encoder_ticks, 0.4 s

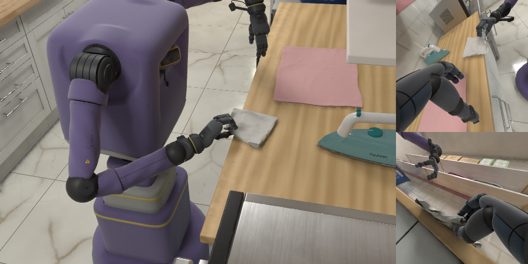R joints 5 42 -41 122 -108 -15 136, 421 -99 919, 70 57 -44, 34 27 90, 12, tips 17 28 104, 26 55 105, 7 55 105. L joints 82 63 -62 119 93 -75 -4, 443 242 1047, -5 9 -99, -53 84 11, 75, tips 17 5 106, 26 -86 107, 7 -86 107. Torso joints 329. Camera 656 -1144 1730, -25 76 -61, 96 27 -6
2099,2527,1586,3433,817,1872,3599,12,17,28,104,26,55,105,7,55,105,2980,2769,1343,3397,3105,1192,2003,75,17,5,106,26,-86,107,7,-86,107,329

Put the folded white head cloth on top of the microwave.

2101,2530,1581,3432,813,1866,3604,7,17,31,104,26,50,104,7,53,105,2979,2769,1342,3397,3104,1192,2002,76,17,5,106,26,-85,107,7,-86,107,329
